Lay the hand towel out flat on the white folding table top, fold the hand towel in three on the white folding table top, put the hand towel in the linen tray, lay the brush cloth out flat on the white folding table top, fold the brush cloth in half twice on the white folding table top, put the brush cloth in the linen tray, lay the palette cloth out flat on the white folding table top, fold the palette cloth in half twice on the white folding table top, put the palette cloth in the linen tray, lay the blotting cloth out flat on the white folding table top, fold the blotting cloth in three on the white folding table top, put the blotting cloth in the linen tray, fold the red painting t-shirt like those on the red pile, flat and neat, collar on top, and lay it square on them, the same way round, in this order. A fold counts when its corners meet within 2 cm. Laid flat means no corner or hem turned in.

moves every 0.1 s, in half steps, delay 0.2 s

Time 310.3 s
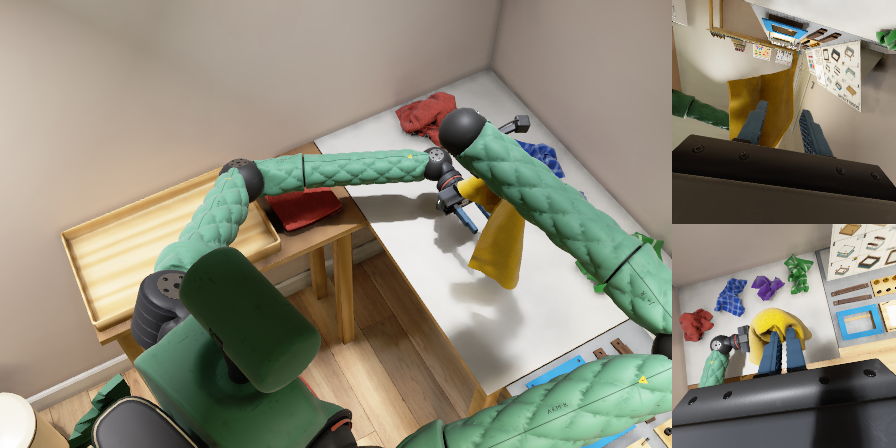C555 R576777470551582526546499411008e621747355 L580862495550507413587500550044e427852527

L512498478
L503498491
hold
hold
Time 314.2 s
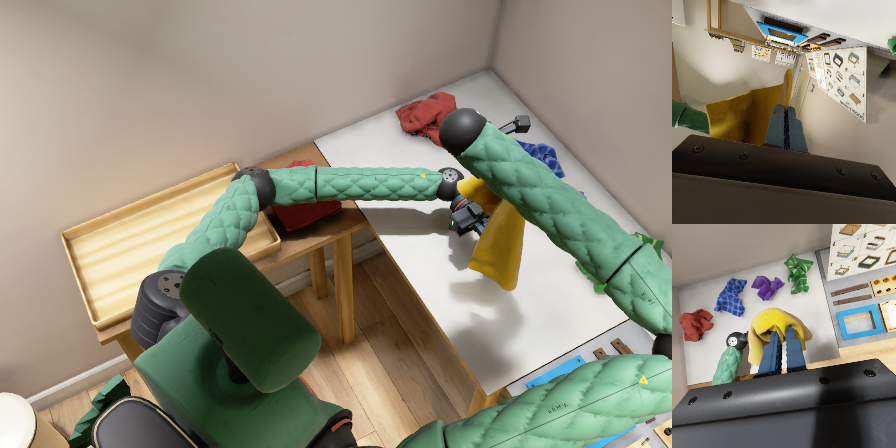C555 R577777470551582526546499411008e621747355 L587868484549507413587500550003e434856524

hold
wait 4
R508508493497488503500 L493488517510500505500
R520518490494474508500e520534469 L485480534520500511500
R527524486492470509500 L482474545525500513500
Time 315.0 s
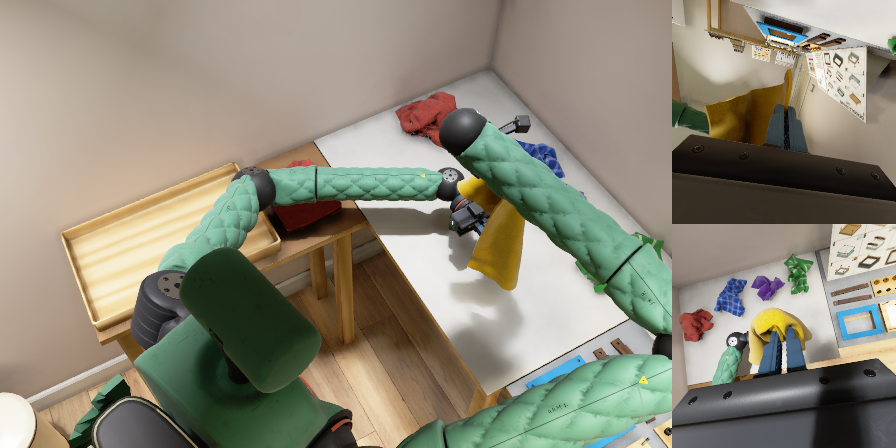C555 R577777470551582526546499411008e621747355 L587868484549507413587500550003e434856524

R528522483490470509500 L483476541523502514500
R526522484490470509500 L482476545523502514500e505434524
R527522486490468509500 L482478545525500513500
R525524486492468509500 L480478546524500511500
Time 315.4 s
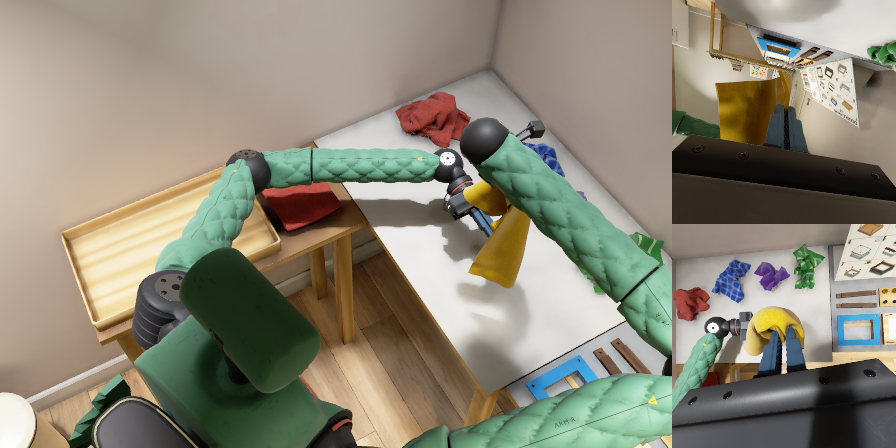C555 R582782468541586530562497422008e626753347 L584864492548524416587500549003e431844530

R523524487492470509500 L480476544524502511500
R523524487490470507500e513534479 L482476543523502514500
R526526488490468507500 L480474546525500513500
R524524489492468509500 L480476544525500513500
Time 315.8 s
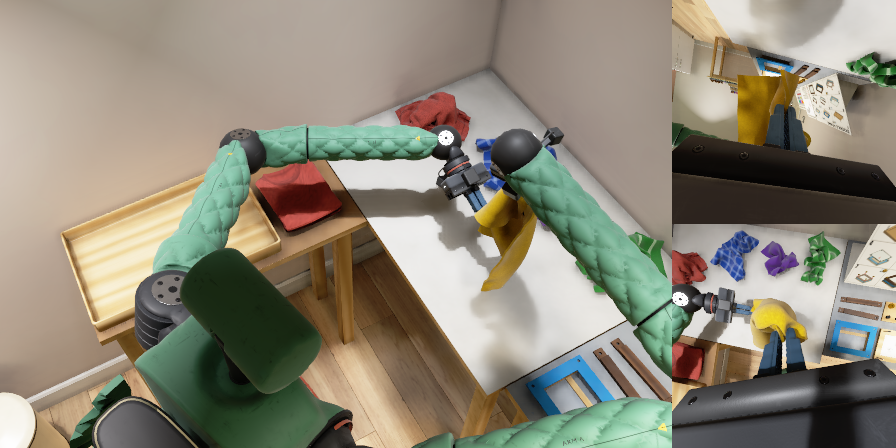C555 R587788466528591532579497438008e629761339 L580860502544542421587499549003e430830535

R524526489490468509500 L482474543525500513500
R524528489490470507500 L487470541525502513500
R526530488489470503500 L489468539525502515500
R526532490488470502500e505524503 L492462536527500515500e532436501
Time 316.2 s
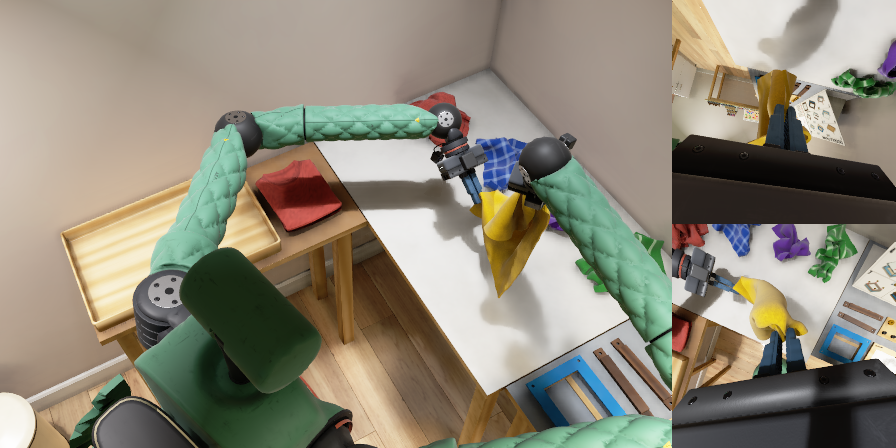C555 R593794463515594530591499458008e632768333 L577855512539560430587499549003e429817537

R527534492487468500500 L494456535530500516500
R527536494487468500500 L493452533530502516500
R527538494487470500500 L493454531528502517500
R528540496487470500500 L495454533527500515500
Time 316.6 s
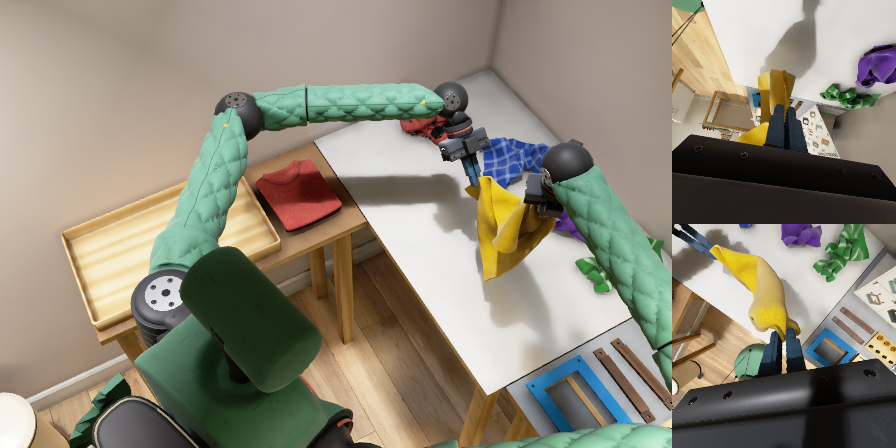C555 R599802462507597524598498480008e633772330 L575848520532576443588499548003e431803538

R527542494487470498500 L497456532529500514500
R527538494487470498500 L497458530529502514500
R526538496485470500500e501516523 L497454530530502516500
R526536496487470500500 L495456531530500516500
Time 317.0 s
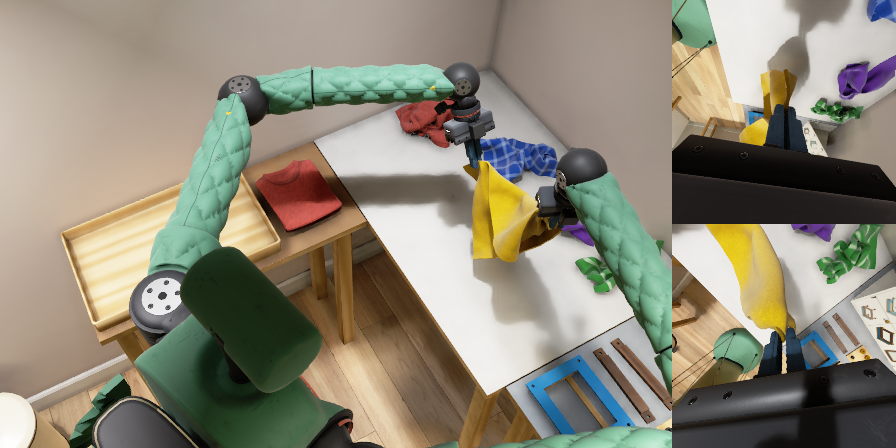C555 R606811461503599516600497502008e634777331 L575839527522589460588499547003e436790538

R528536496487470498500 L497452530530500516500
R528536496487470498500 L495452531527500515500e544448480
R524532497487472500500 L496456528527502513500
R516520497492482500500 L497470518517500509500
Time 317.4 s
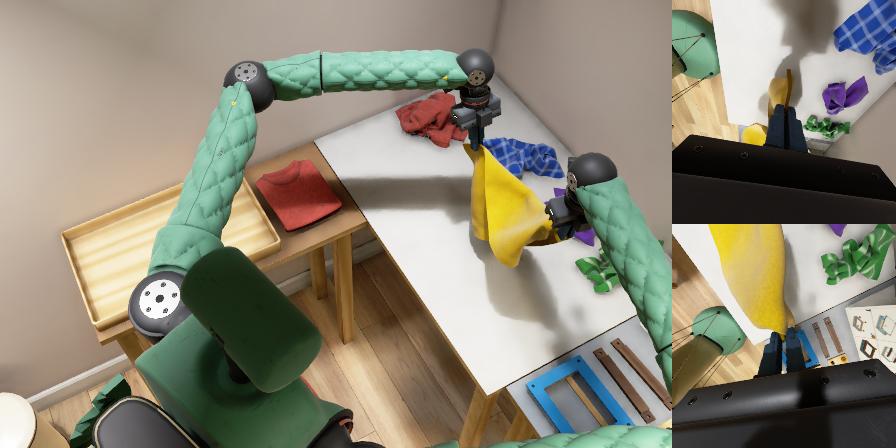C555 R612820460501600506597498525008e634780333 L575830534511597480588499547003e441778535

L496486507507500504500
hold
hold
hold
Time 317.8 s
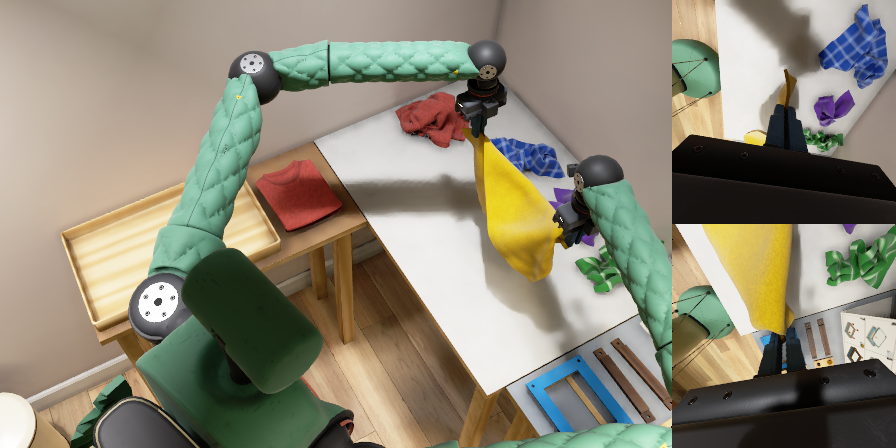C555 R616825460500600500593500538008e634782335 L575824538504600493589500546003e445770533

hold
R496496501
hold
hold
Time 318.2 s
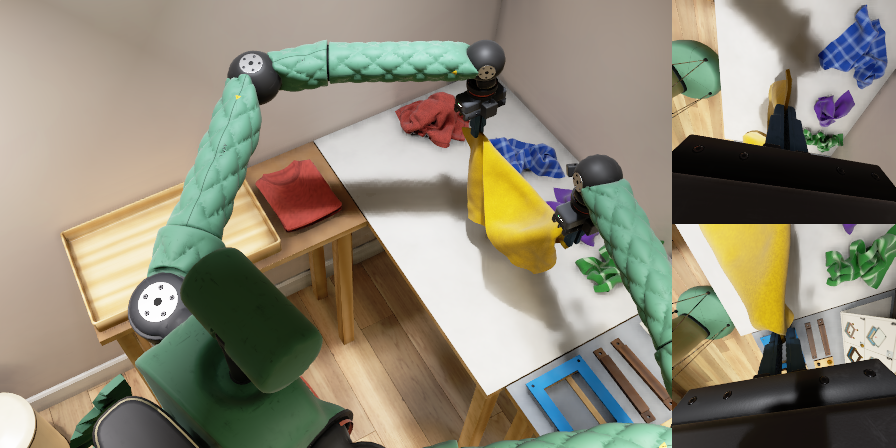C555 R616825460500600500593500538008e634782335 L574824538504600493589499546003e445770533

hold
hold
hold
R499496496
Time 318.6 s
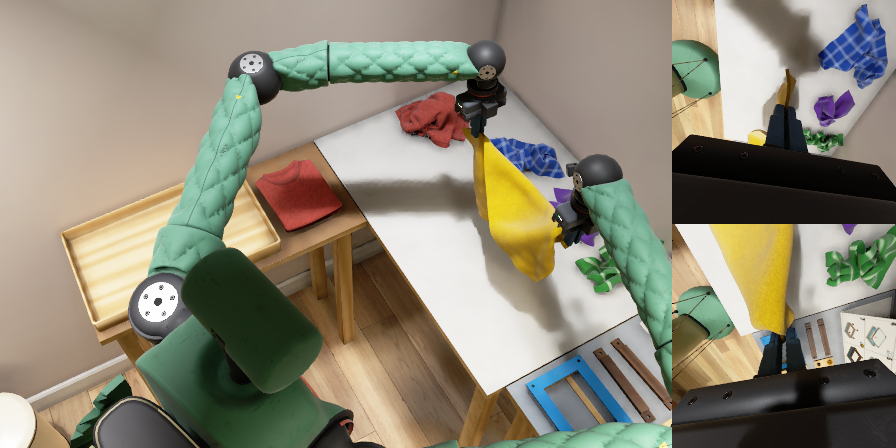C555 R616825460500600500593500538008e634782335 L574824538504600493589499546003e445770533

R502496491
R503496489
R501496489 L498496499
R501498489500498500500e500500506
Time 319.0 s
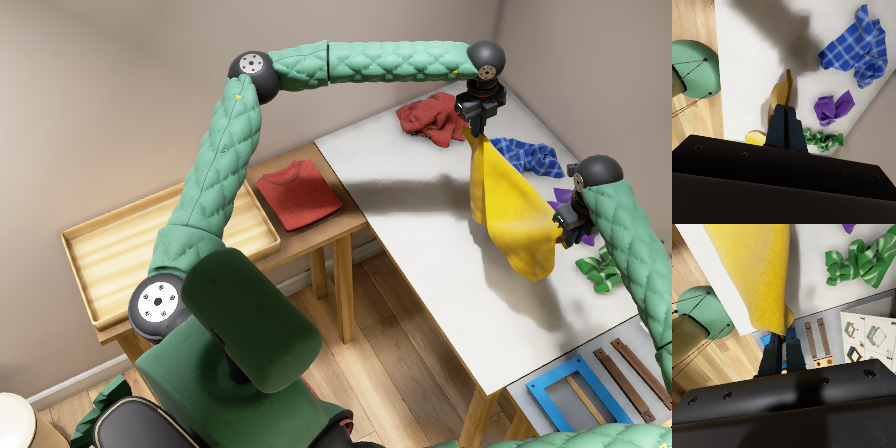C555 R616825459500600500593500538008e634782334 L574824538504600493589499546003e445770533

R501498489
R501496489
R503496489
R503496489
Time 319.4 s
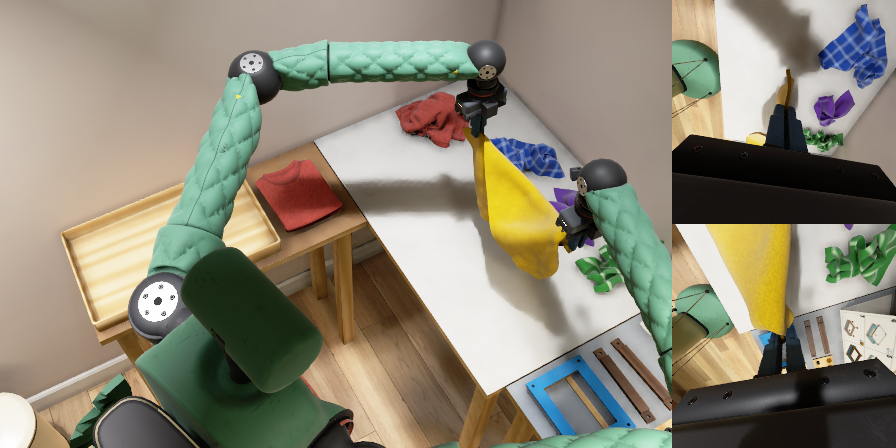C555 R617825457500600500592500538008e634781332 L575824538504600493589499546003e445769533

R503496489
R501496489
R501496489
R501496489
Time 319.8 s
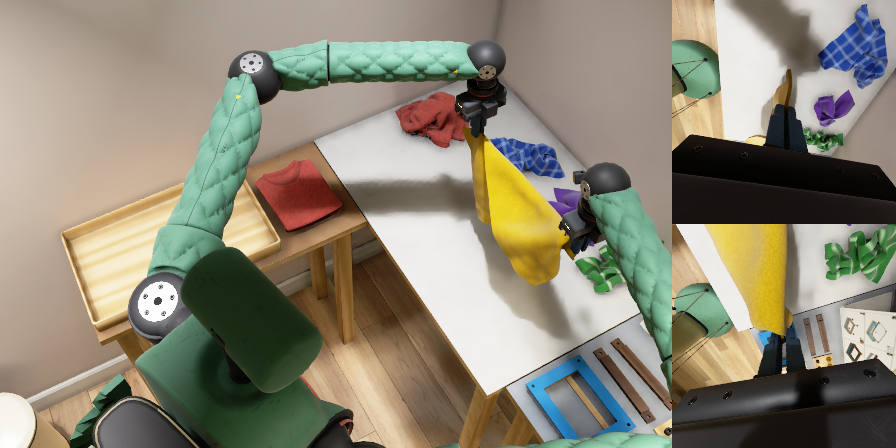C555 R619825455500600500592500538008e634782329 L575824538504600493589499546003e445769533

R501496489
R503496489
R503496489
R503496489
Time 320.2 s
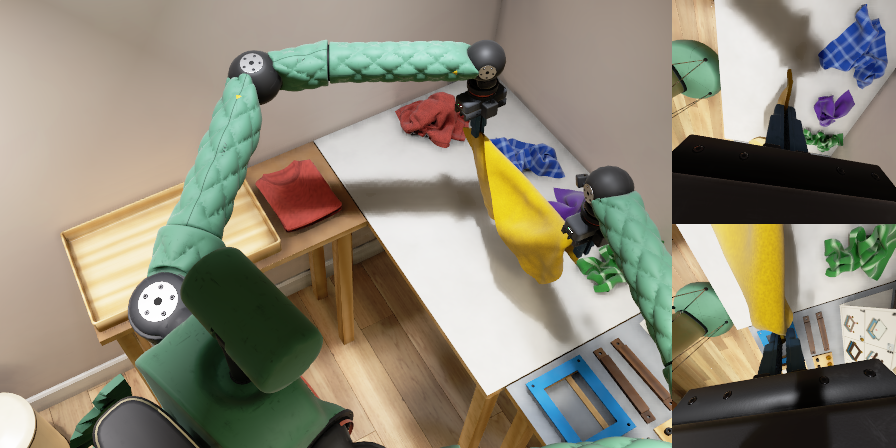C555 R620825453500600500592500538008e634782327 L575824538504600493589499546003e445769533

R501496489
R501496489
R501496489
R503498489
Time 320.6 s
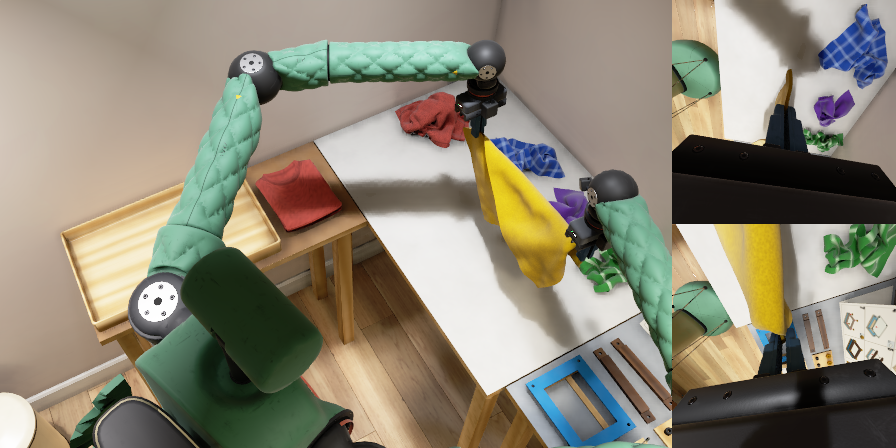C555 R621825450500600500592500538008e634782324 L575824538504600493589499546003e445769533

R503498489
R503496489
R501494489
R501496489
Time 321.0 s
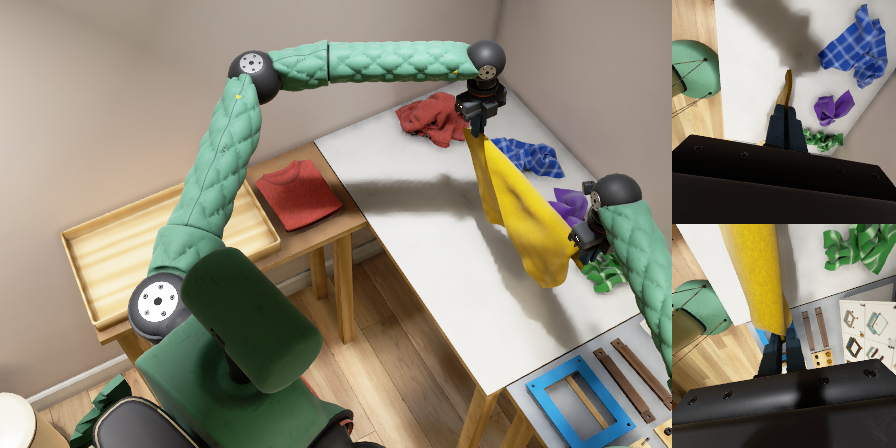C555 R622825448500600500592500538008e634783322 L575824538504600493589499546003e445769533

R501496489
R503496489
R503494489
R503496491
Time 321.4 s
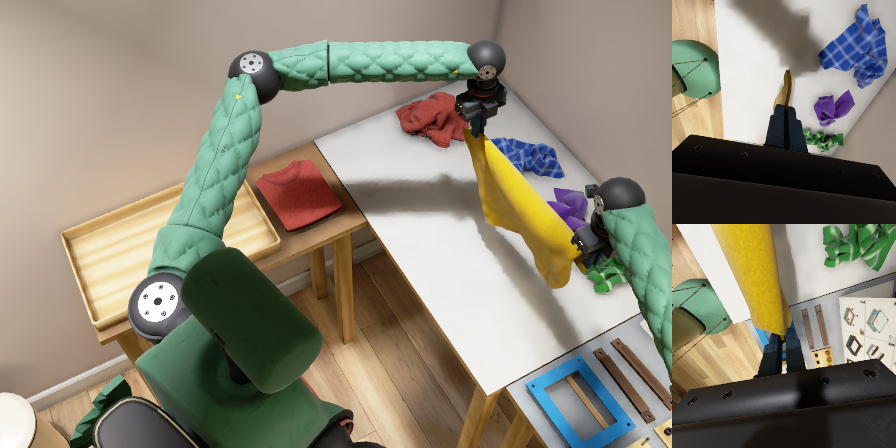C555 R623825446500600500592500538008e634783320 L575824538504600493589499546003e445769533

R502496491
R501496489
R503496489
R503496489
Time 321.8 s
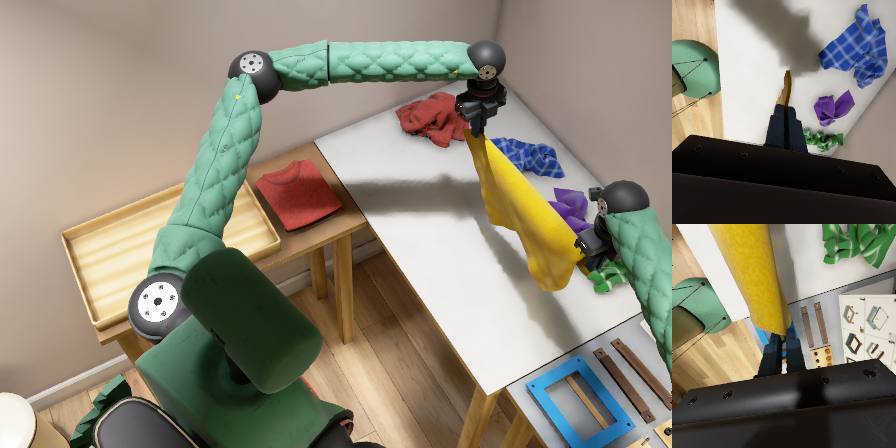C555 R624825444500600500592500538008e634783318 L575824538504600493589499546003e445769533

R503496489
R501496489e500498506
R502496491
R500496494
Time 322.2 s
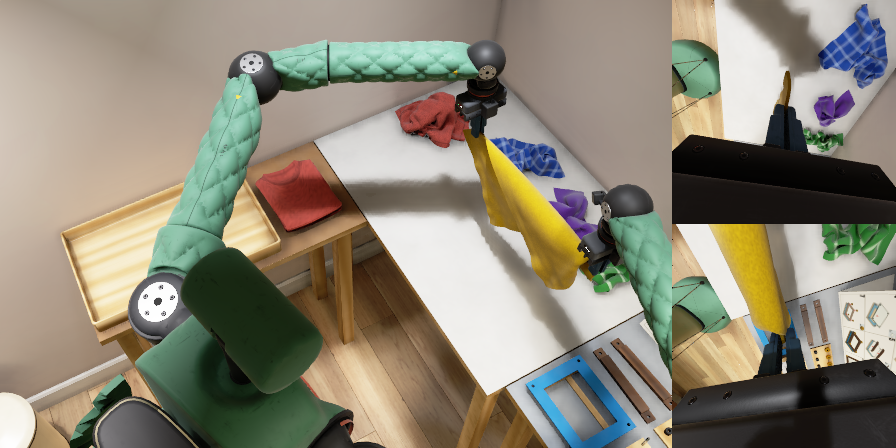C555 R626825442500600500592500538008e634784315 L575824538504600493589499546003e445769533

hold
hold
hold
hold
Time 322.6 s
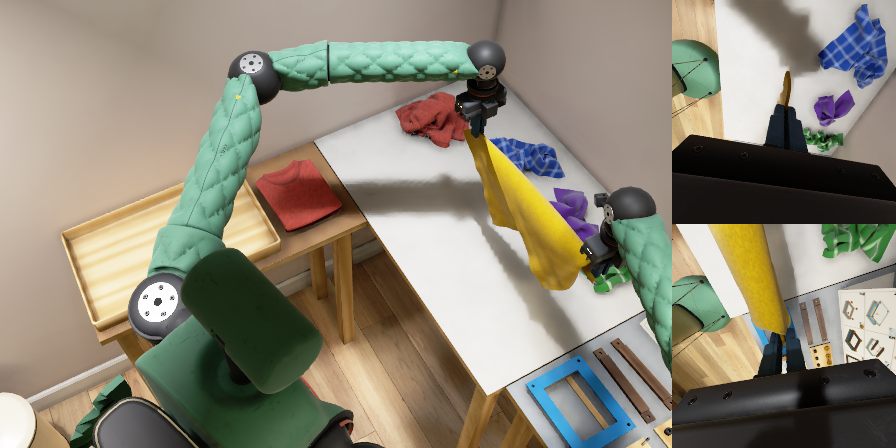C555 R626825440500600500592500538008e634783314 L575824538504600493589499546003e445770533

hold
hold
hold
hold
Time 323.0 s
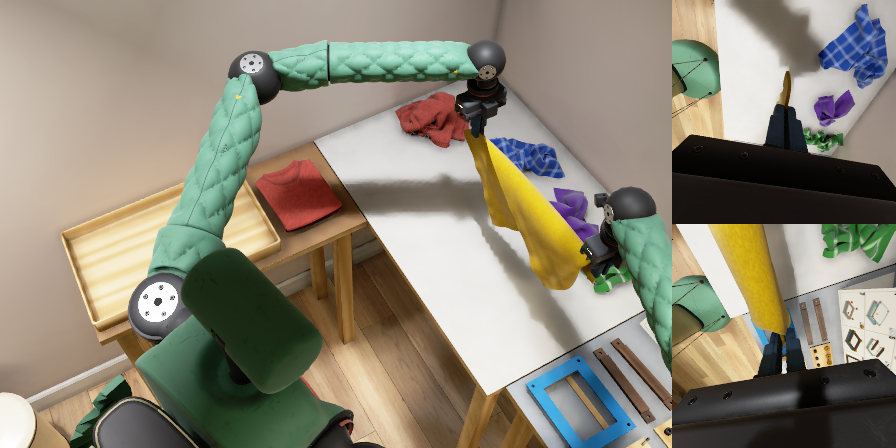C555 R626825440500600500592500538008e634783314 L575824538504600493589499546003e445770533

hold
hold
hold
hold
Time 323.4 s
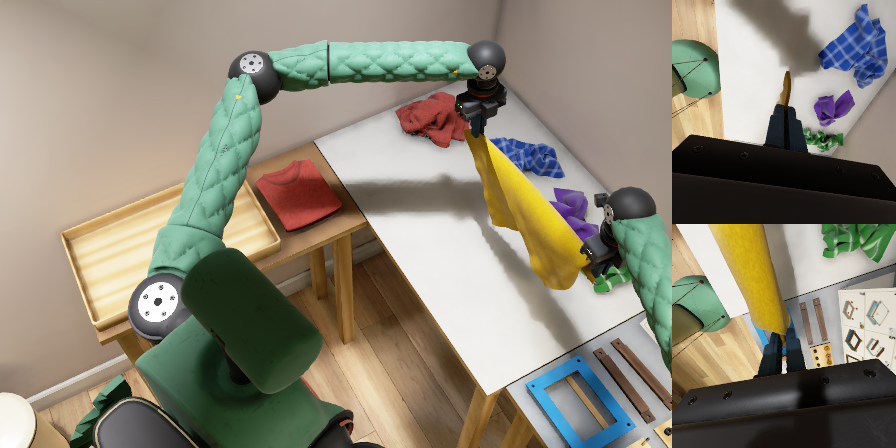C555 R626825440500600500592500538007e634783314 L575824538504600493589499546003e445770533

hold
hold
hold
hold
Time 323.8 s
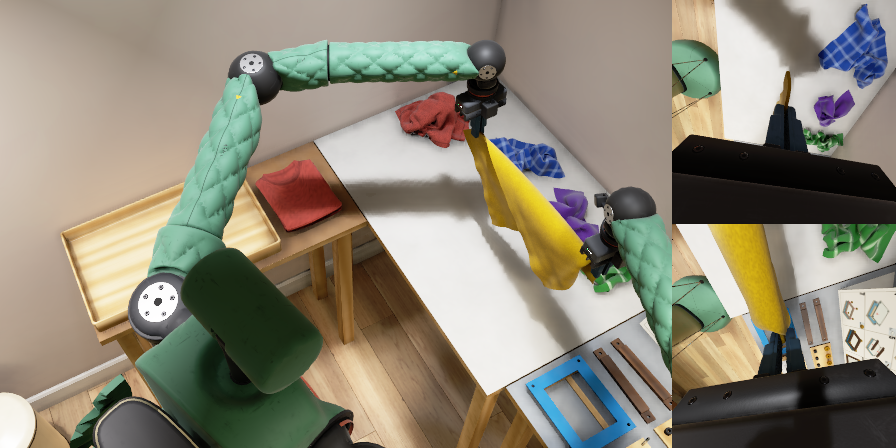C555 R626825440500600500592500538008e634783314 L575824538504600493589499546003e445770533

R459502487 L461504489502500501500
R420508476 L424510477505500503500
R402508471 L403510471
R402508473e501504502 L405508468503500503500
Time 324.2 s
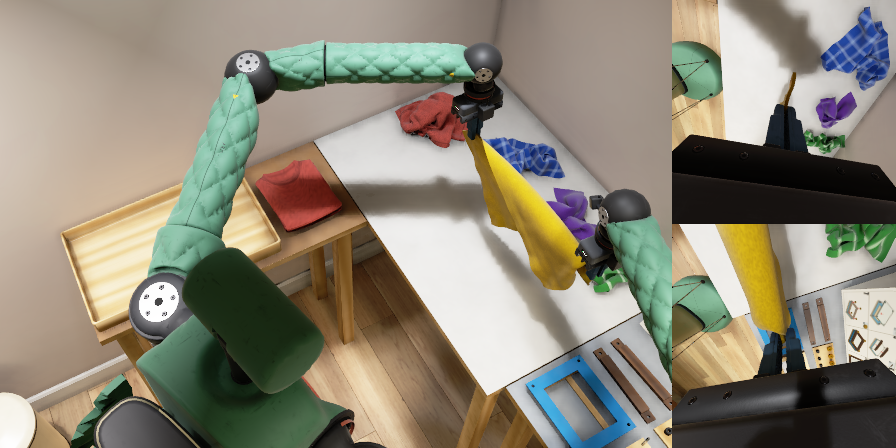C555 R621826439500600500592500538007e634783314 L570825537504600494589499546003e442769533

R406514472 L405512470503500503500e438506510
R410516473 L406514472505500503500
R414516472 L410514473503500503500
R414520472 L410520473504500505500
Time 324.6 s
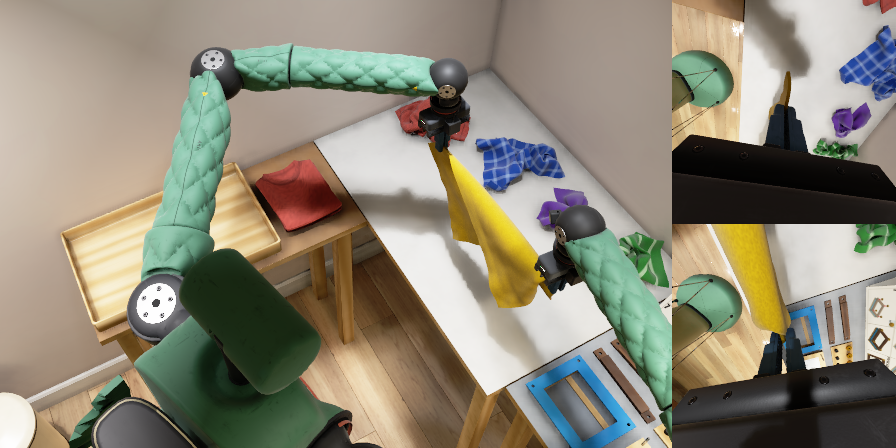C555 R601829433501600500592499538007e634784311 L550828530503600498589499546003e424770536

R418520470 L414522472
R422520471 L420522470e444512500
R426522468e502508512 L426526468
R431526466 L431528466
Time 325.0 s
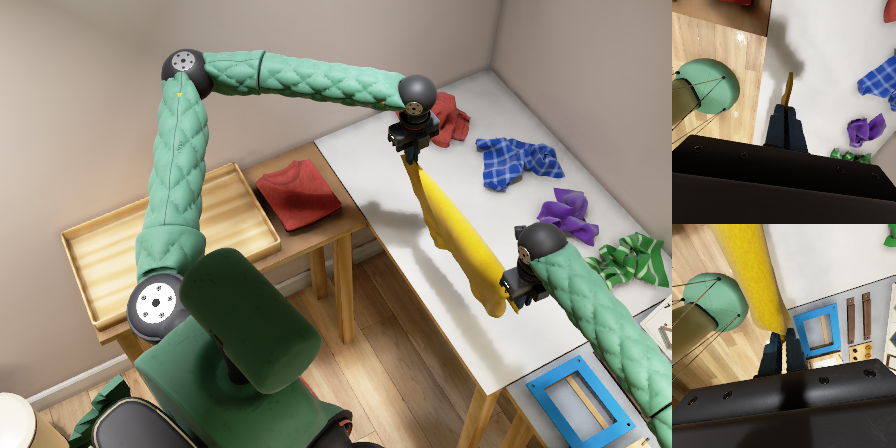C555 R584833427501600500592499538007e634785311 L533833524501600500589499546003e408771538

R438530468 L438532468
R445538471 L446536472
R457544475 L458542477
R470550482 L470550482
